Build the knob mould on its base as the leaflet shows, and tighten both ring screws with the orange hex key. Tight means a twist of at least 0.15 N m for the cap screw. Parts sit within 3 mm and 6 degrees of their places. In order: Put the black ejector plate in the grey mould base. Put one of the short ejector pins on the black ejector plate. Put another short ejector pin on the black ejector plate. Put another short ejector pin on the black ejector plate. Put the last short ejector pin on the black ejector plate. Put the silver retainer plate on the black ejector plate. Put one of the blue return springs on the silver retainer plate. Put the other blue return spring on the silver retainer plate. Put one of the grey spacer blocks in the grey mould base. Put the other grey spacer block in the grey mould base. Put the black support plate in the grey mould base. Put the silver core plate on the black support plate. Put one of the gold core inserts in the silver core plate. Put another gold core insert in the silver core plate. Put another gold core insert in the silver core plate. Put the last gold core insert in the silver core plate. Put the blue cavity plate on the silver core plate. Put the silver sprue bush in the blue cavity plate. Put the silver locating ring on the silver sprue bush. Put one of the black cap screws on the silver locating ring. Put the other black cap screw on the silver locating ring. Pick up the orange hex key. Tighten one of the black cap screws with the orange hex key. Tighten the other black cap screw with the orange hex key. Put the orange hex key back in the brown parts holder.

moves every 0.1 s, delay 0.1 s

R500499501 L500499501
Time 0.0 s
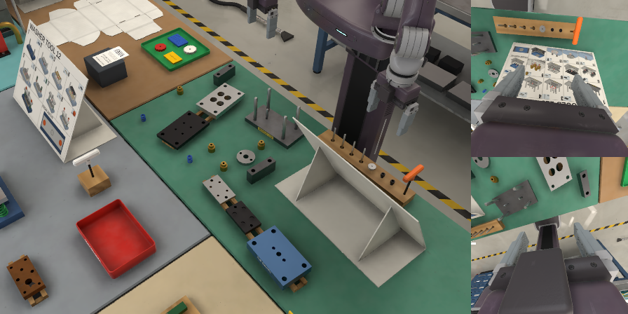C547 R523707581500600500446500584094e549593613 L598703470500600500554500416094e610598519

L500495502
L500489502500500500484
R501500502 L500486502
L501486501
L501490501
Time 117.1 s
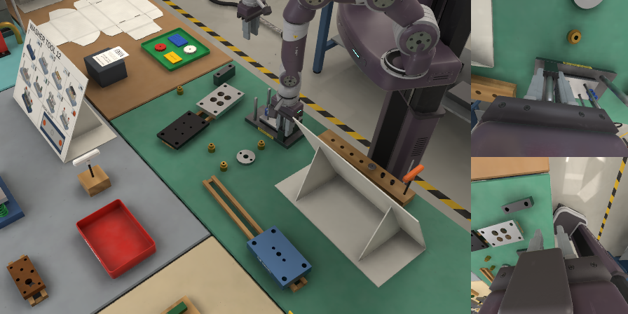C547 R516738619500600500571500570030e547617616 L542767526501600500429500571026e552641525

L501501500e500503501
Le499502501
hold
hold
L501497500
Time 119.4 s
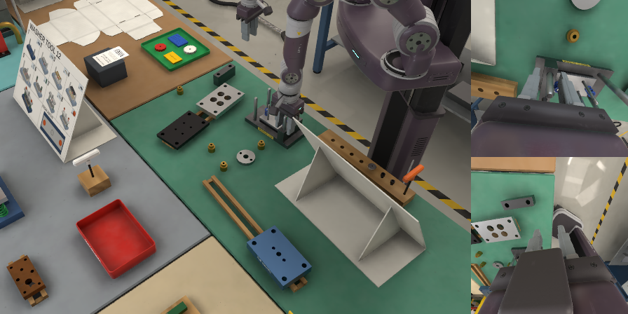C547 R514739619500600500559500581034e546619616 L543763526500600500429500570038e555638524

R488515495500466500500 L496457494
R487515495500466501503 L492459490
R487515496500466501500 L487464487
R487515497500466501503 L485469486
R487514497500466501500 L487478488
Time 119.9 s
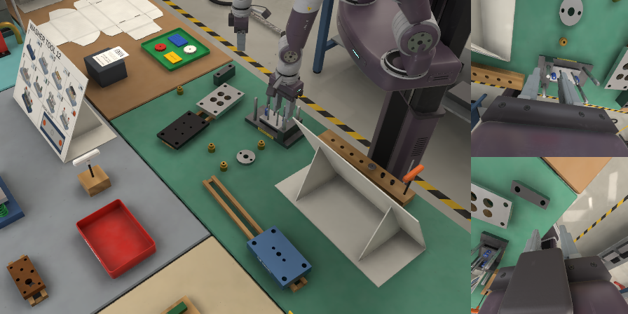C547 R507748616500600500499500600043e539627615 L538742521499600500429499571038e564620521

R487514496500466501503 L491487491
R486514496500466501500 L496494495
R487513496500467501500
R489513497501471501500
R492514498501476501500 L501499500
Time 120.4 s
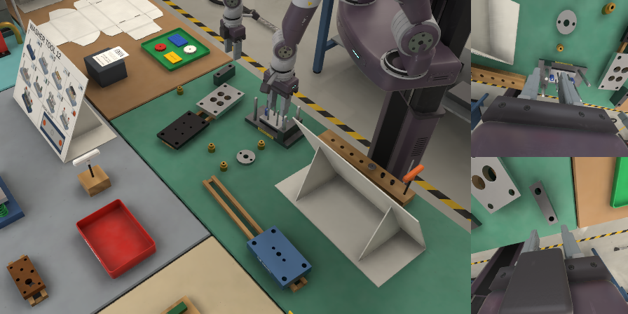C547 R499757614500600500436500577046e533638613 L535737518500600500429500571038e566617518

R495513499500485500500
R498511499500492500505
R500507499
R501503499500500501497
R501500500
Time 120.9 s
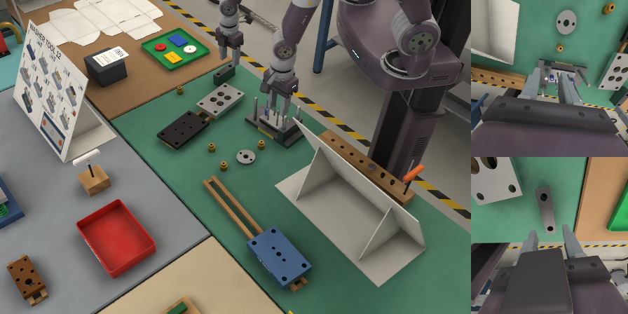C547 R497762614500600500425500566051e531644613 L535737518500600500429500571038e566617518

hold
R501499500500500500500
hold
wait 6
R501506500 Le495497500
R501514500
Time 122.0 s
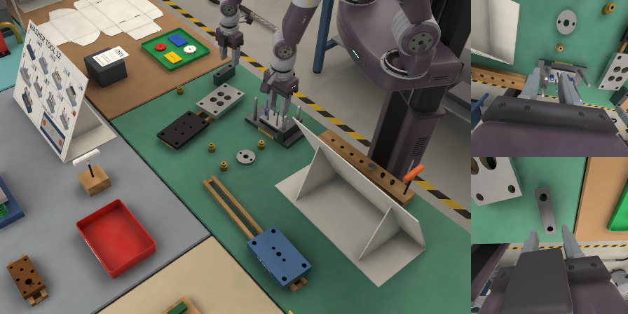C547 R497762614500600500425500566048e531644613 L535737518500600500429500571038e566617518

R501518500
R501517499
R501511499
R501507499
R501504499
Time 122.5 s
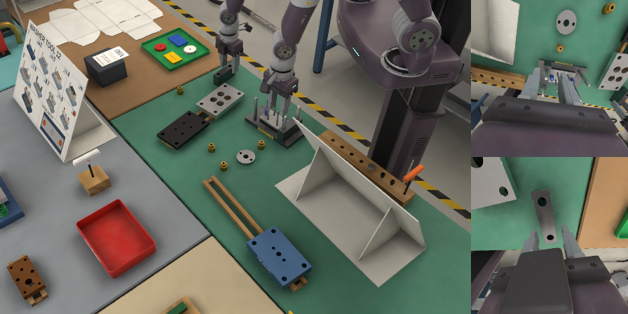C547 R497771614500600500425500566048e529651613 L534737518500600500429500571038e564616518

R500502500
hold
hold
R501499500500500500460
R501499499500500500460
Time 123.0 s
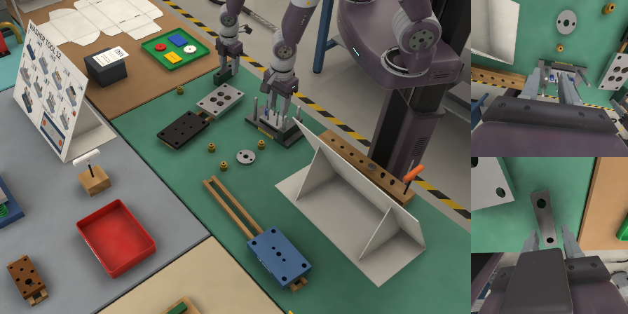C547 R497772614500600500425500566048e529652613 L535737518500600500429500571038e564616518

R501499499500500500460
R501499500500500500490
R501499500500500500490
R501499500500500500490
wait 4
R501487499
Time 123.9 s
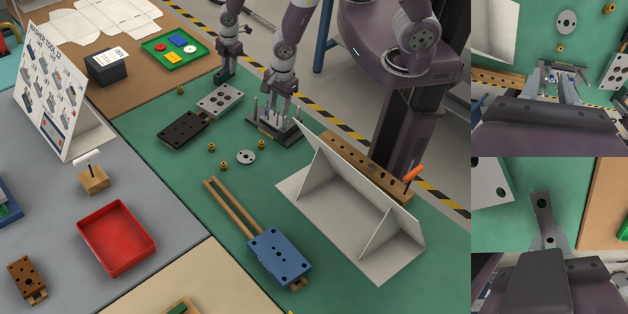C547 R497772614500600500425500566026e529653613 L535737518500600500429500571038e564616518

R502474498
R503460491
R509454483
R517455474500501501500
R523464467
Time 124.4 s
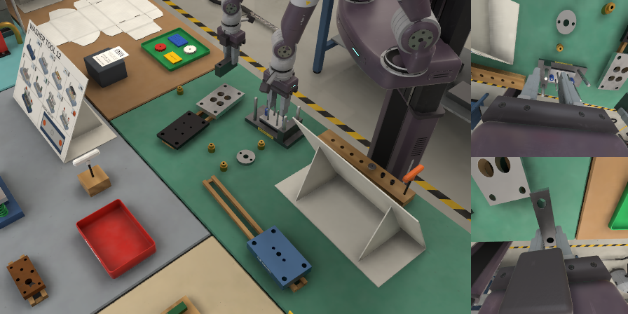C547 R499757609500600500425500566026e532640610 L534737518500600500429500571038e565616518

R525475461499502500500
R525482458
R525484457499501500500
R525485457499502500500
R526486456
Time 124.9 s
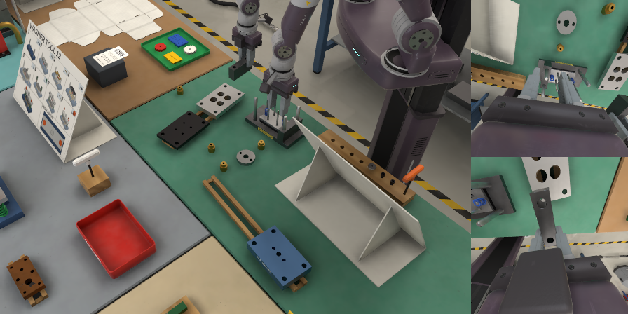C547 R513746588500600501427500568026e541626597 L534737518500600500429500571038e564616518

R527486455499501500500
R528485454499501500500
R526485456499502500500
R521488464
R515493473499501501500
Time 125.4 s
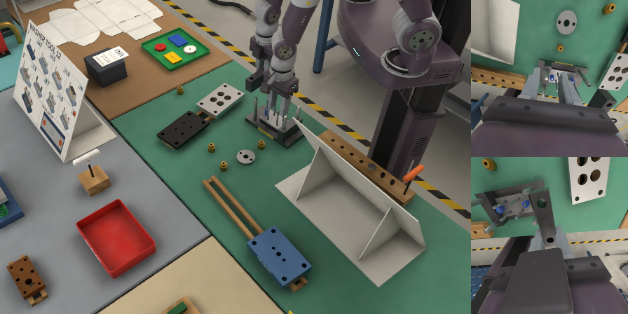C547 R527740565500600501429500570026e552620581 L535737518500600500429500571038e564616518

R508499484
R504503493
R501503498
R500501499
hold
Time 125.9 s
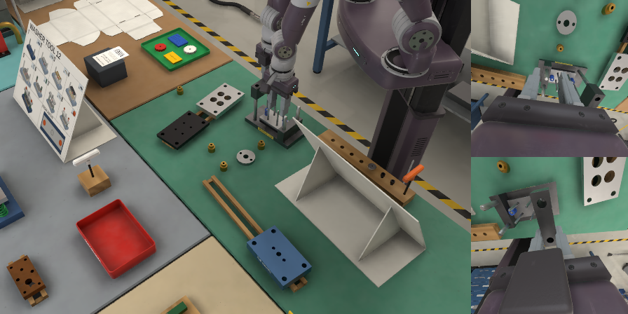C547 R530742559500600501429500571026e555621576 L534737518500600500429500571038e564616518

hold
hold
hold
R501497500499500501500
hold
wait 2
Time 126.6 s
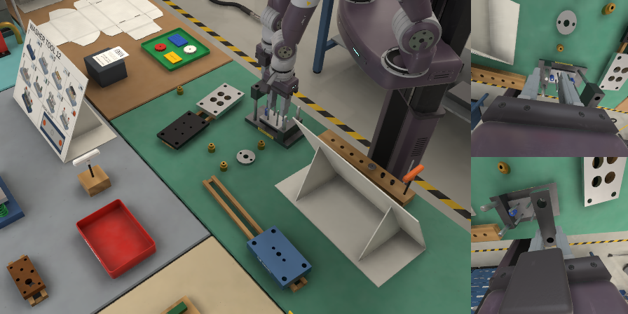C547 R531742559500600500429500571026e555621576 L535737518500600500429500571038e564616518

R500498500
R499500500499500500500
R499500500
R500500500
R501499500
R501499500499500501500
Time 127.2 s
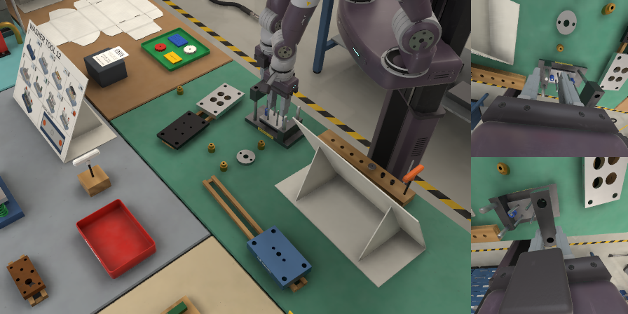C547 R530744558501600500429500571026e554623575 L534737518500600500429500571038e564616518

R501500500
R501501500
hold
hold
hold
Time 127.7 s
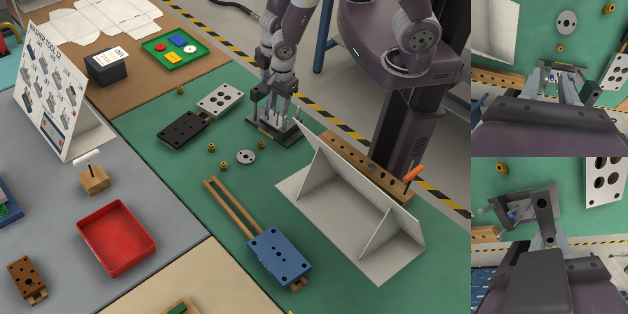C547 R530745558500600500429501571026e553624575 L534737518500600500429500571038e564616518

R500503500
R500509500
R500512500
R501511500
R502512500
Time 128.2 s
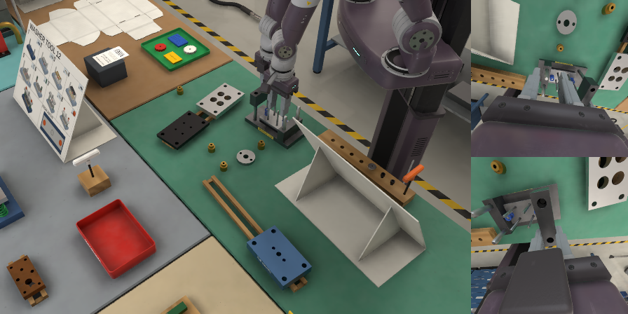C547 R530751558500600500429501571026e551629574 L535737518500600500429500571038e564616518

R502513500
R501513500
R500513500
R500512500
R500512500
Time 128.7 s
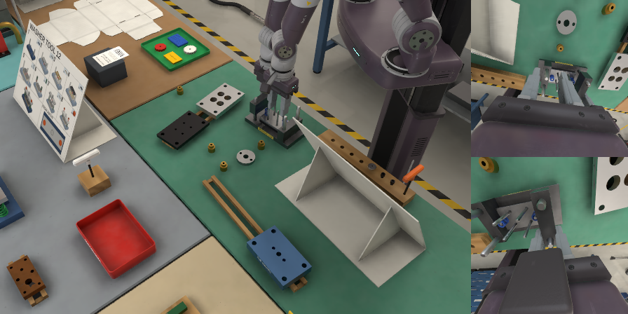C547 R530760558501600500429501571026e548636571 L535737518500600500429500571038e564616518

R500513501
R500513501
R500510501
R500507501
R500504500
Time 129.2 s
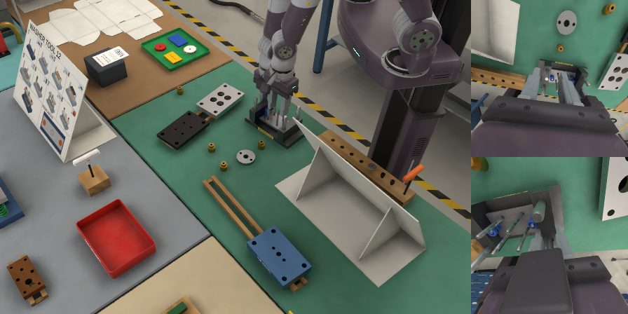C547 R530767558501600500429501571026e546642570 L535737518500600500429500571038e564616518

R500502500
hold
hold
hold
R500497500
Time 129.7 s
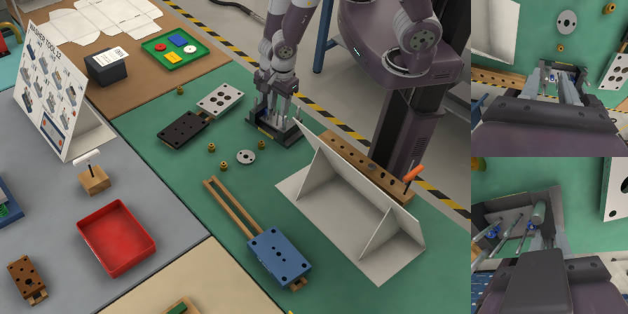C547 R530768558500600500429500571026e546644570 L535737518500600500429500571038e564616518

hold
hold
hold
R501497501
hold
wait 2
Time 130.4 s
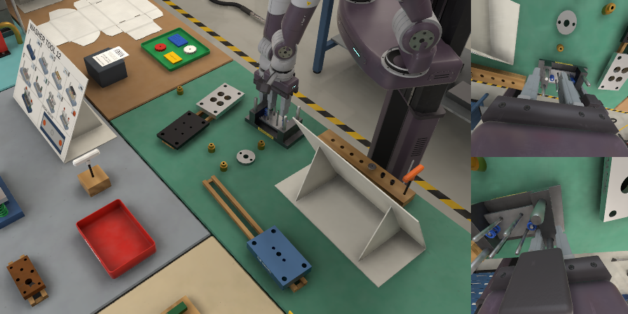C547 R530768558500600500429500571026e546644570 L535737518500600500429500571038e564616518

hold
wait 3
R501499501500500500515
R501499501500500500512
hold
hold
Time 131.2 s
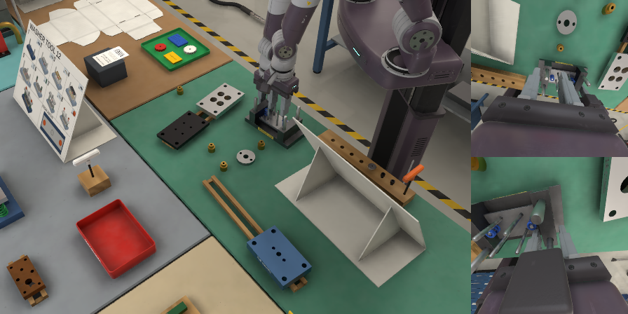C547 R530768559500600500429500571038e546643570 L535737518500600500429500571038e564616518

hold
hold
R501490499 L499500499500499500500
R501479499 L496502498500497500504
R500466500 L493503498500495500500
R499456501500499500504 L491503498500493500500
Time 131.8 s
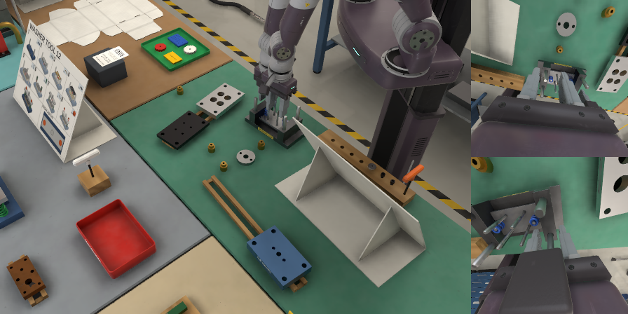C547 R530760558500600499429500571038e548636572 L533738517500600500426500568042e563618517

R494451500501494500500 L488503497499491501500
R488453497501487500500 L486505495499490501500
R478468492500479500500 L484506494500489500500
R469485487500472499500 L483507494500488500500
R465499485501469499500 L483507494500488501500
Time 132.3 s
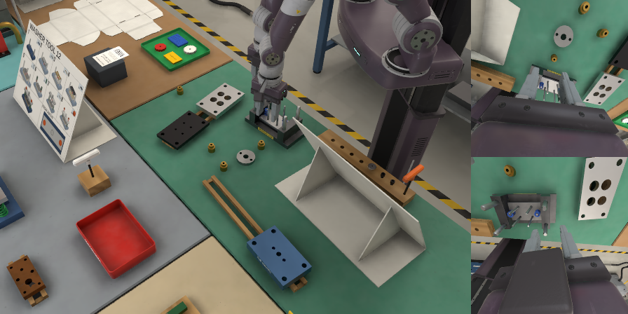C547 R522741556500600499414500552042e552623576 L525741515500600500416500554042e559622516

R464507486501468500505 L484507494500489501504
R466516489500468501500 L487505495500490500500
R468524491499470501497 L489504496500492500500
R475534493499476501500 L491504497500493501500
R483540495500484501500 L493504498500494501500
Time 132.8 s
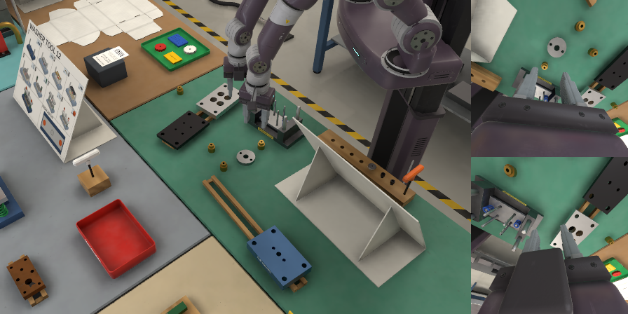C547 R504749549501600500400501497044e543637573 L517745511500600500407500537046e555627514

R490534497500492502500 L494502499500496501500
R497523498499497502500 L496501499500497500503
R500511500
L501499501499500500495
hold
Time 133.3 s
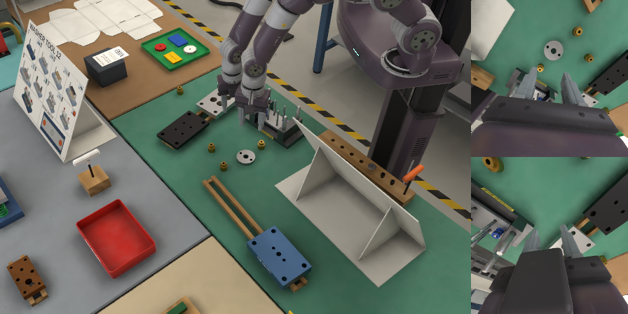C547 R500762547500600500401500485044e539652571 L515746511500600500405500531044e553630514

R501499500
hold
hold
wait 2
B503499500
B513495499
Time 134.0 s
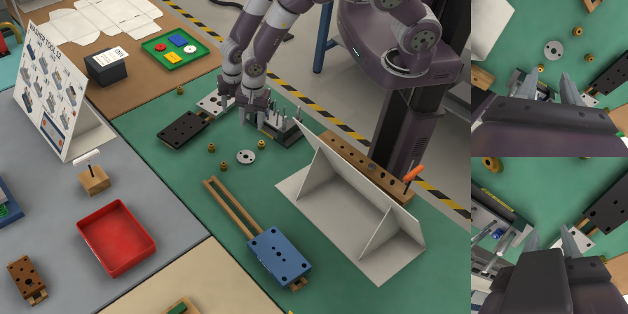C547 R500762547499600500401499485044e538652571 L515746511500600500405500531044e553630514

B526489499
R497501502500500499500 B537484499
B545481498
L497500502500500500500 B550479498
B549479498
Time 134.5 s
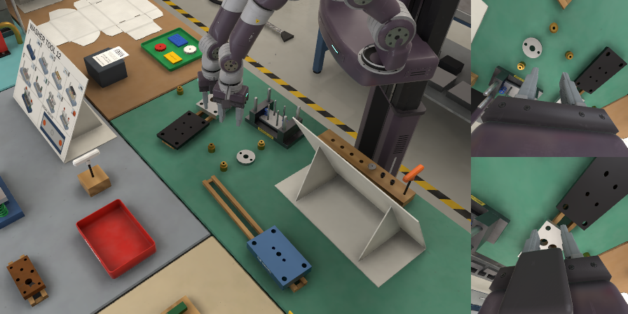C547 R478763553500600500401500486044e517652577 L492746517500600500405500532044e531630519

B543481498
B535485498
B523490499
B510496500
hold
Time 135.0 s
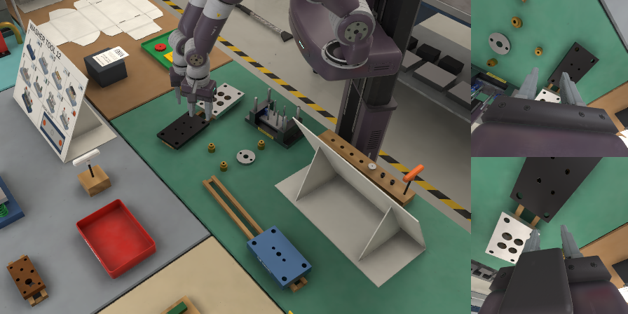C547 R460763558500600500401500486044e500651581 L475746522500600500405500532044e514629524

hold
hold
R498501501
hold
hold
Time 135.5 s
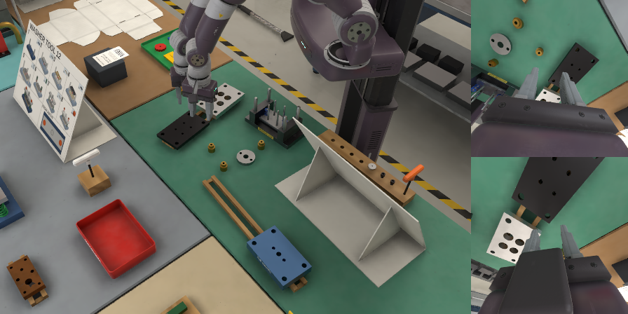C547 R461762558500600500401500486044e500652581 L476746521500600500405500532044e514630524

hold
hold
hold
hold
hold
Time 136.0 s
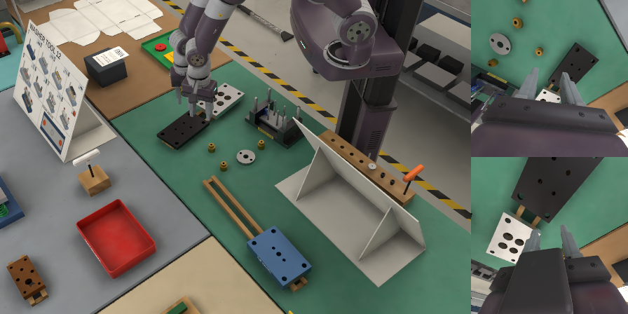C547 R461762558500600500401500486044e500652581 L476746521500600500405500532044e514630524

hold
hold
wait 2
R501502500 L495505497500496500500
R501506500 L487513494500490500500
R501508499 L478520492500485500500
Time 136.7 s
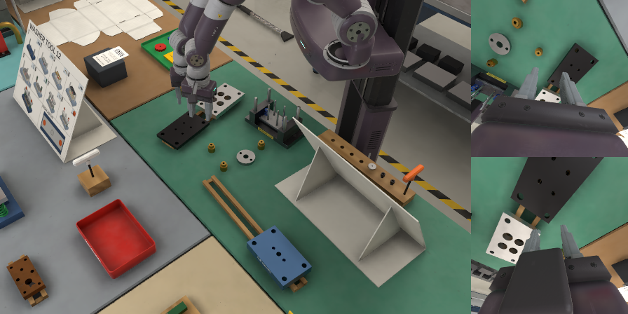C547 R461763558500600500401500486044e500652581 L475747520500600500405500530044e514631523

R500509499 L471526491500481500500
R500507500 L468529490500479500500
R501505501 L470529490500480501500
R502503501 L478525492500484502500
R502502500 L486519494500489502500
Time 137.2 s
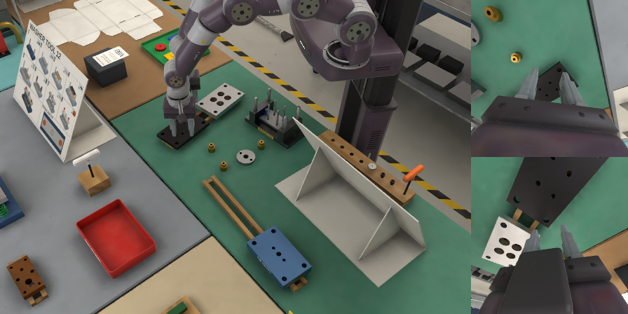C547 R461768557500600500401500486044e500656580 L458762514501600500400501494044e504655519

R501501500 L493512497499494501500
R501501500 L497509499
L499505501
R500500501 L501502501
hold
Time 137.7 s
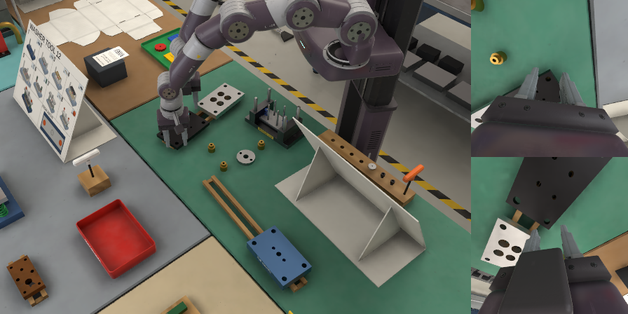C547 R461768557500600500401500486044e500657580 L455768513500600500401500486044e504661519

hold
hold
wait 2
R502504500 L501504500
R503509500 L502508500501501500500
R503511500 L502509501
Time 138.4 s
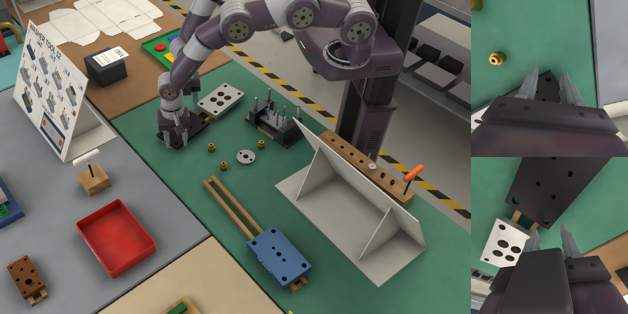C547 R461769557500600500401500486044e500658580 L455769513500600500401500486044e504661519

R502509500 L501509502
R501507500 L500507502
R500504501 L501505501
R501502501 L501502501
R501501501 L502501501
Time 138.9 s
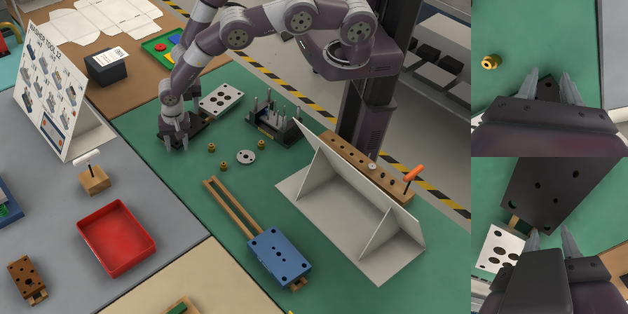C547 R462774557500600500401500486044e500663580 L455774513500600500401500487044e503666519

hold
R501499500 L501500501
R501499497 L500499503
R501499495 L500498506
R501498495 L501498507
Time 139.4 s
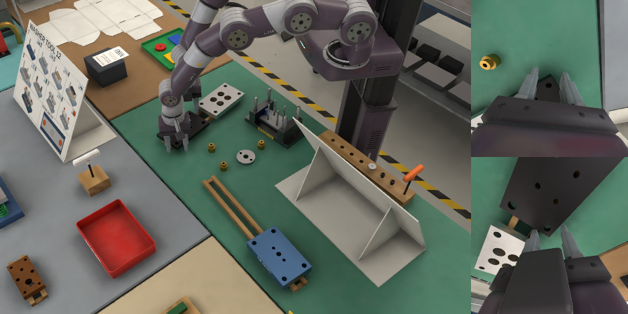C547 R462775556500600500401500486044e500664579 L455775514500600500401500487044e503666519

R501498495 L502498508
R500498493 L502499509
R499498492 L503499510500500500500
L504499509501500500497
R498497492
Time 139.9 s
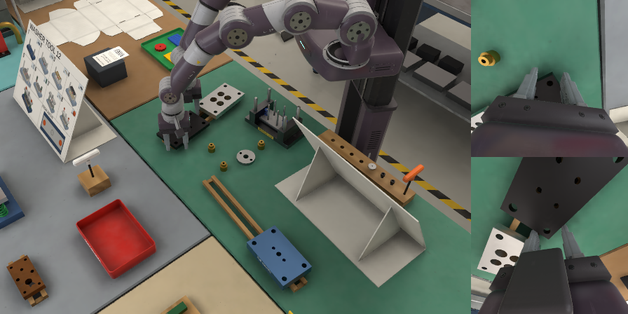C547 R462775555501600502401501487047e500664579 L455774515499600498401499486047e503666521

hold
hold
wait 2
R498489493 L504491509502500499500
R499481495497498502500 L506482512502498499500
R500472503497494502500 L513473519503494500500
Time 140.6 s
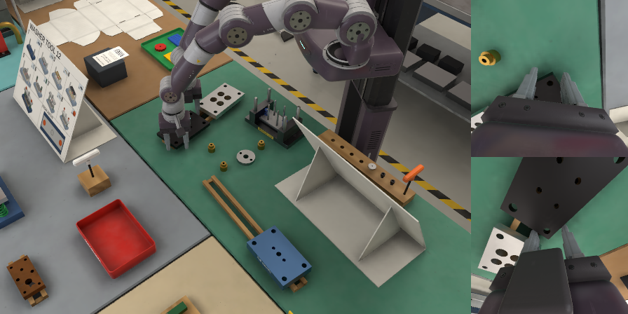C547 R463774556502600503401502486047e500663579 L455774515500600498401499486047e503665521

R504468511497489502500 L523470528503490500500
R505470516497487501500 L528473534503487500500
R505474519497487501506 L529478537503486499500
R505477518497487501500 L528482538503486499500
R505477517497487501500 L526483538503487500500
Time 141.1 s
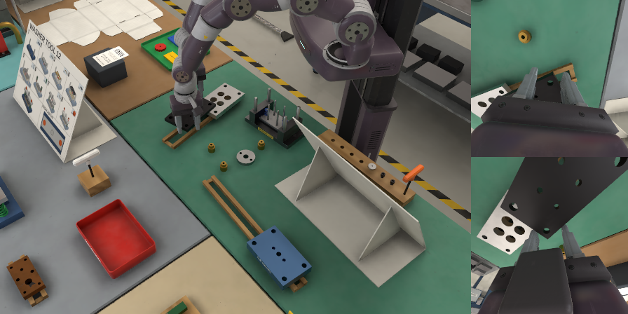C547 R466763566501600503406502467048e501648584 L466762526499600498405498468048e507648527

R506478516497488501500 L526483538503487500500
R507480517496488501500 L527481539503487500500
R508481517496488501500 L526480540503488501500
R508481516497488501500 L524480540503488501500
R508480515497488500500 L524479540503488501500
